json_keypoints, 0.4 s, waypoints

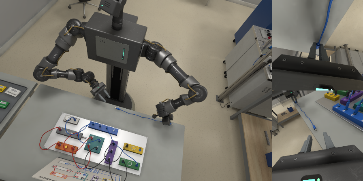R 297 23 889, 35 80 -50, 92 -40 0, 39. L 324 538 847, 0 49 -87, -100 0 0, 12. Base. Camera 885 224 1986, -56 0 -83, -24 96 16
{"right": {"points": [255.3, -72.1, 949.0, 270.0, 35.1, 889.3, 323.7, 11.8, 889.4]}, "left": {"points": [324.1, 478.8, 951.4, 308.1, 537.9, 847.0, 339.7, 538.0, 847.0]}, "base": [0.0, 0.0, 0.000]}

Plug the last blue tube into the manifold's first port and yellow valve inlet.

{"right": {"points": [255.1, -72.3, 949.1, 269.7, 34.9, 889.4, 323.5, 11.6, 889.6]}, "left": {"points": [328.2, 463.5, 1007.0, 315.8, 499.3, 892.7, 336.3, 498.5, 892.1]}}
